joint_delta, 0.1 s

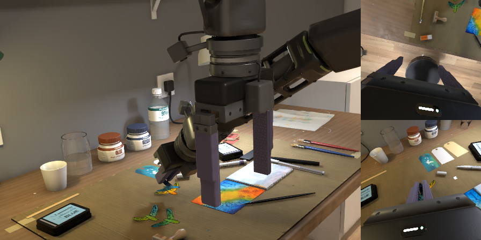R joints -31 84 -36 52 -39 21 76, 815 -48 791, 72 -19 -67, -26 -97 0, 13. L joints -15 19 -2 109 -22 58 25, 472 148 939, 0 0 -100, 0 -100 0, 110. Torso joints 530. Camera 164 589 1176, 66 -71 -27, -74 -67 -6

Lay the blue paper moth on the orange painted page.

R464476460590492448540499 L500499500501500500500500
